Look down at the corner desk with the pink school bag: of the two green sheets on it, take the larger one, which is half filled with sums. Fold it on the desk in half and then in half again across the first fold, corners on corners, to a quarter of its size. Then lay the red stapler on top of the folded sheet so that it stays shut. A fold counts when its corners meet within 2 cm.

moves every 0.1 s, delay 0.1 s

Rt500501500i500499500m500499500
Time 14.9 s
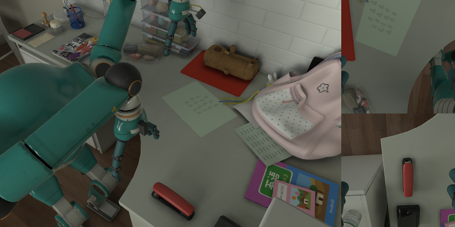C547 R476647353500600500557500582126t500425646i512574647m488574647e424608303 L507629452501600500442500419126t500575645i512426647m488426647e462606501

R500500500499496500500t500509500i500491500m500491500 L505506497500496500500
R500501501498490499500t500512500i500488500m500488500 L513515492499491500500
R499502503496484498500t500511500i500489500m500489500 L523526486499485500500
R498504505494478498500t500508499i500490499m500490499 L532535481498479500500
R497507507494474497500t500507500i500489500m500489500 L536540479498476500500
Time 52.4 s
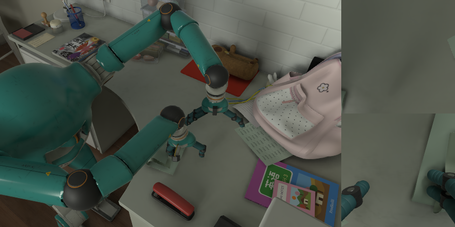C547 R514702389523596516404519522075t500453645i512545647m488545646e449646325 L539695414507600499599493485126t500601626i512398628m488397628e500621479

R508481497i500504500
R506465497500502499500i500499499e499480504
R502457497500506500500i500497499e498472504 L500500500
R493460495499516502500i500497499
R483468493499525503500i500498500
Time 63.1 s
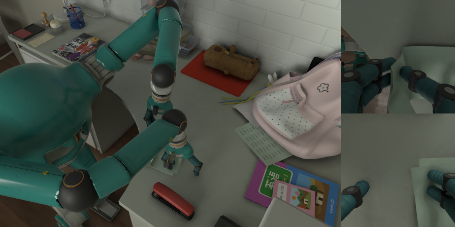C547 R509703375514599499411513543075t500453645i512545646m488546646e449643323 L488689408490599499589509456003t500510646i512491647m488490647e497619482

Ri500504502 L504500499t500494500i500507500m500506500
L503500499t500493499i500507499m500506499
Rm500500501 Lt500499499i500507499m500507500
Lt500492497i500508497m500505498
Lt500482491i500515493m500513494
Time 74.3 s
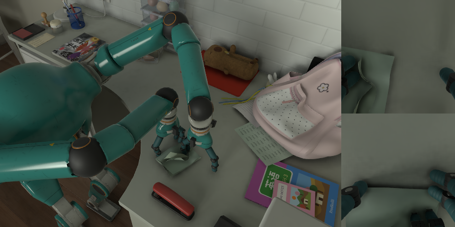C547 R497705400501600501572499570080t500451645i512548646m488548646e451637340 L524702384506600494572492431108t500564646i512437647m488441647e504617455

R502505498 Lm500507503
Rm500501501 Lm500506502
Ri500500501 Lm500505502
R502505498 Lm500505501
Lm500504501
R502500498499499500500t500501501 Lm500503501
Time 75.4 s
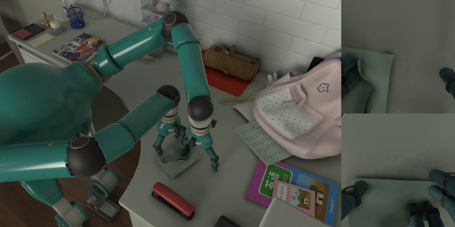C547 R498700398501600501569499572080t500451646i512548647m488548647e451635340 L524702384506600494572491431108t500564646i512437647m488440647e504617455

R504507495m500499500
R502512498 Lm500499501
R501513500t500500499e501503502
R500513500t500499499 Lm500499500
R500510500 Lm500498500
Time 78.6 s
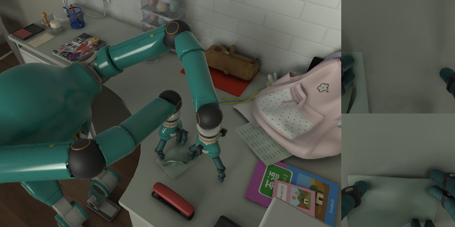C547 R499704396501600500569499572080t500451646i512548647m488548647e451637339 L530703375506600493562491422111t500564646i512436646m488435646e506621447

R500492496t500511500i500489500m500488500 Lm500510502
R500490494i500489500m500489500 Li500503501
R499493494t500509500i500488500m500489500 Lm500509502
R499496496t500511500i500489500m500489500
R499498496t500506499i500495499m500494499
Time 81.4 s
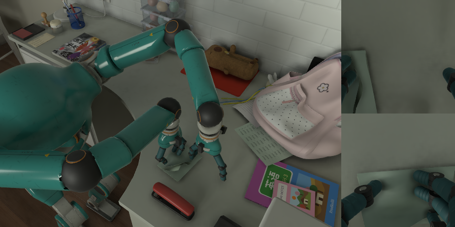C547 R499704388502600501569498572041t500470645i512527647m488529647e450637331 L530701376506600493566491425118t500569646i512432647m488435648e505620448

L512498523501470502500t500503499
Ri500505501 L510499527501466502500
Ri500505501 L506500528501464502500
Ri500506501 L503501528501463501500
L501501528501463501500e497500522
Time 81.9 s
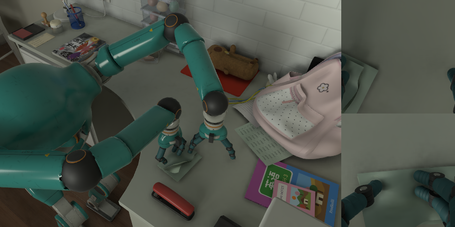C547 R499704388501600501569498572041t500471646i512528647m488530647e450637331 L535700389505600498596494471126t500575646i512426647m488427647e505619456

Rt500498501 L497501529500463501500e497502525
Rm500499500 L493501529500464500500e495502527
L489500527501465500500e494502526
Rt500497500 L488500524501466500500e495504524
Ri500506500m500499499 L488502520500469500500
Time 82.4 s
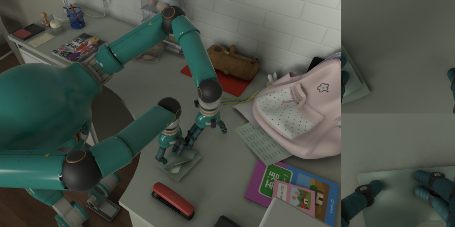C547 R499704388501600501570498572041t500471646i512528647m488530647e450637331 L531700406505600502589495544126t500575646i512426647m488427647e502620469

L489504515500475501500
Ri500507501m500499500 L492506509501484501500
Rm500498500 L496508504501492500500
Rt500497501 L499510502
L500509501
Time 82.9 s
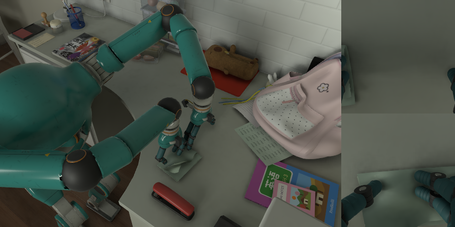C547 R499704388501600501569499572042t500470645i512529646m488530646e450637332 L527703412504600503570495571126t500575646i512426647m488427647e501622477

L500506500
hold
Rm500497500
Rt500496502 Lm500499499
R500504499t500490501i500513501m500503500
R500497498t500487501i500516501m500506500
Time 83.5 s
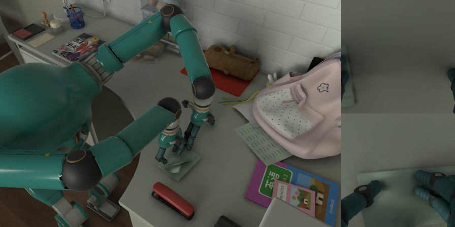C547 R499704388501600501569499572042t500470645i512529646m488530647e450637332 L527703412502600502570497571126t500575646i512426647m488427647e501622477

R498488496t500486501i500516501m500507500e497489497
R494477492t500494500i500511500m500505500 Li500501500
R491471488499501499500t500502499i500498499m500502500 L500504500
R494471484499502499500t500505499i500493499
R500475481499503499500i500492500 Li500503501
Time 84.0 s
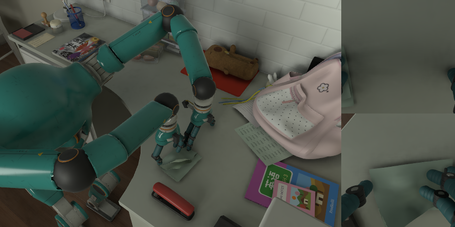C547 R496696385502600500570499572064t500459646i512544647m488536647e447631328 L527704411502600502570497571126t500575645i512425646m488425646e501622477

R511482479499504499500i500495500 Lm500501501
R521490478499504499500 Li500503502
R527500479499504499500e503503505 Li500503502
R527510483498504499500e505508509 Li500504502
R523519492498504498500e507513511 Lm500502501
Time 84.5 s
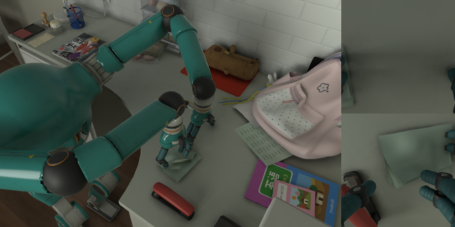C547 R502687375504600498574498567057t500462645i512537647m488536647e446628325 L527704411502600502570497571126t500575645i512424646m488425646e501622477

R518527500498504498500e507515513
R512530507 Li500504502
R507531509500501499500
R503525507 Li500505502
R500518503
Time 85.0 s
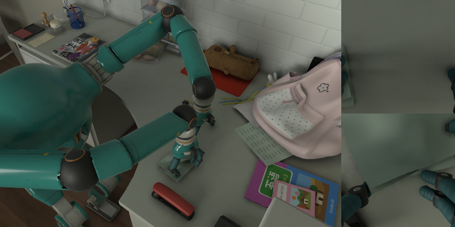C547 R512700373505600495578499563057t500462645i512537647m488536647e450636331 L527704411502600501570497571126t500575645i512425646m488425646e501623477

R499509501 Lm500502501
hold
hold
Ri500499500 L501500501i500505502
Rt500501501 L501496500
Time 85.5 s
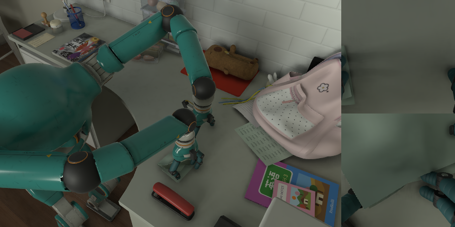C547 R512705375506600495578498562057t500463645i512537646m488536647e450638331 L527703411502600502570497571126t500575645i512426646m488426647e501623477

L503495496499500497500m500501500
L506496491496500496500i500501500m500499499
Ri500498501 L507499490496500496500i500497499
L507502491497500496500
L505505494i500497499
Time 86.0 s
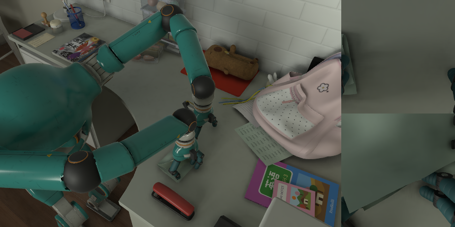C547 R512705375506600495578498562056t500463645i512537646m488536647e450638332 L529702409507600498570496572126t500575645i512429648m488427647e501622477

Rt500501501 L502506498
L502504499
L503502498
Ri500498500 L504502497i500499499
L504502496500500499500
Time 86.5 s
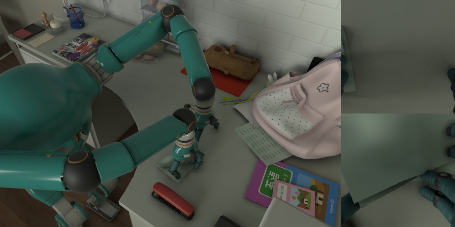C547 R512705375506600495578498562056t500463646i512536647m488536647e450638331 L530703407508600496570497571126t500575646i512426647m488426646e501622475

L504501496
L505501496
L505501496i500501501
L504501497
hold
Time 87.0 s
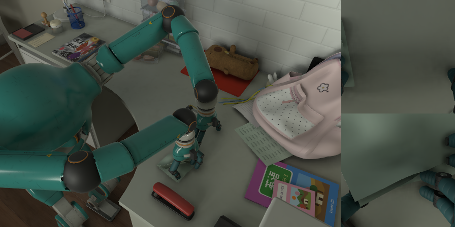C547 R512705375506600495578498562056t500463646i512536647m488536647e450638332 L532703405509600496570496571126t500575645i512425646m488426646e502621473

Rt500501500
Li500502501
hold
Ri500498500 Lt500496500i500506501m500505500
L498500502t500488500i500513500m500513500
L495498505501501500500t500488500
L495497504503508504500t500490500i500512500m500512500
L495497501505515507500t500493500i500512500m500512500
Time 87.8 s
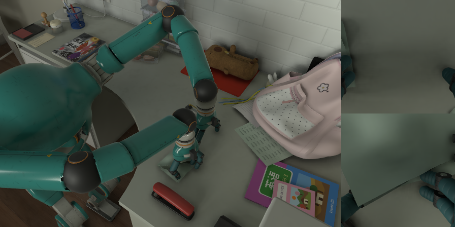C547 R512705375506600495578498562056t500463646i512536647m488536647e450638331 L531703406509600497571496571112t500565646i512435647m488437647e501621474

L496497497502521506500t500495500i500512500m500512500
L497496495498526504500t500495500i500512500m500512500
L497495493496529503500t500494499i500505500m500505500
L497494491495531502500t500493499i500505500m500505500
L496494489495532501500t500492500i500504500
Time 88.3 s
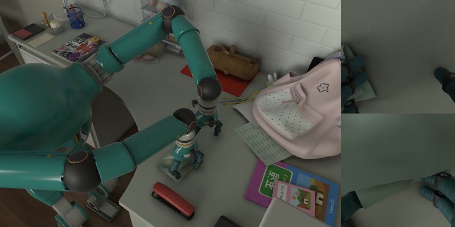C547 R512705375506600495578498562056t500463645i512536647m488536647e450638331 L529701405500600497591501541089t500557646i512450646m488452647e502621472

L495495488494532501500t500501500i500503500
L494495488494531501500t500492501i500510500m500510500
L493495488494530502500t500497500i500501500m500500501e503504499
L492496489494528502500t500495500m500498500
Ri500499500 L492498490494526502500i500497500
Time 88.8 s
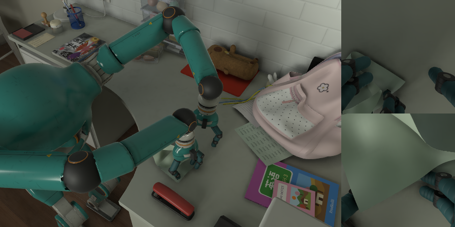C547 R512705375506600495578498562056t500463645i512536647m488536647e450638332 L525697398492599488597505477071t500547646i512458647m488460647e503622472

L492498491495523501500m500496499
L492498492496520500500m500496500
L493498494497517499500m500497500
L494499496498513498500
L495500498498508498500
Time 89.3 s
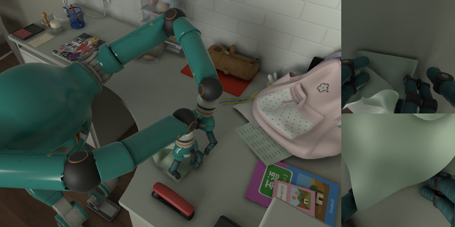C547 R512705375506600495578498562056t500463645i512535646m488536647e450638332 L521696393486598485581503441074t500546646i512455647m488455647e503622470

L496500499499505499500
hold
hold
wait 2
Ri500500501 Lm500501500
Ri500501500 L500501500
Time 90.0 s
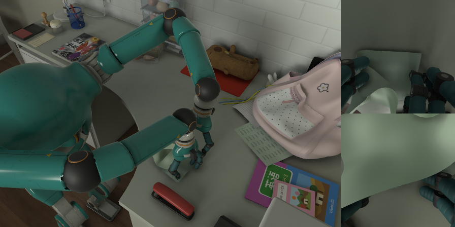C547 R512705375506600495578498562056t500463645i512535646m488536647e450638332 L519695393486598485574500432075t500546646i512455647m488454647e503622470

hold
hold
L501501501i500501500m500501500
L504500506t500495500i500505500m500505500
L508499513m500505500
